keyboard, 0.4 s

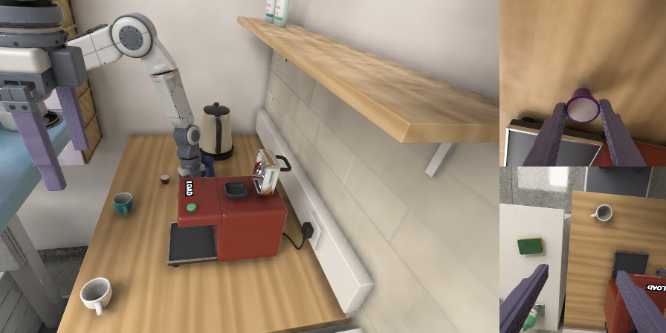R -214 201 284, 0 100 0, -20 0 98, 80. L -123 623 679, 14 97 -20, 83 0 56, 39. Camera 666, 6 55 83, 99 -10 0

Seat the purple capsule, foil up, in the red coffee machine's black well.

L> d1 r88 q2 x10
